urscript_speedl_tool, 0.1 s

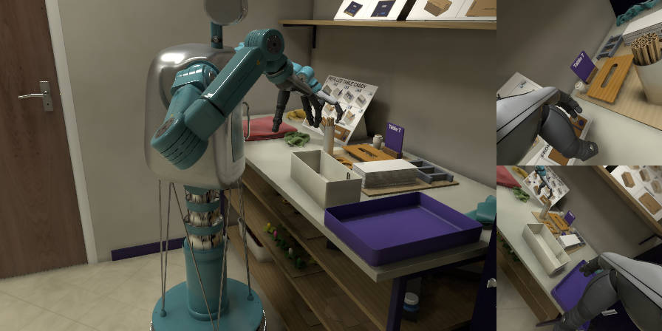R 116 252 982, 0 100 0, 86 1 51, 96, tips 15 -12 123, 21 106 124, 4 106 125. L 354 429 1751, 3 100 -1, -99 4 15, 60, tips 15 -9 124, 21 -85 125, 4 -84 125. Base. Camera 1375, 0 34 94, 100 0 0

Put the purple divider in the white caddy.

speedl(in_tool([0.000, 0.000, 0.000, 0.00, 0.00, 0.00]), a=5) # right
rq_move(0) # right
set_thumb([0.000, 0.000, 0.000]) # right
set_index([0.000, 0.000, 0.000]) # right
set_middle([0.000, 0.000, 0.000]) # right
speedl(in_tool([0.087, -0.222, -0.051, 0.06, -0.03, -0.32]), a=5) # left
rq_move(93) # left
set_thumb([0.000, 0.000, 0.000]) # left
set_index([0.000, 0.000, 0.000]) # left
set_middle([0.000, 0.000, 0.000]) # left
set_base([0.000, 0.000, 0.00])
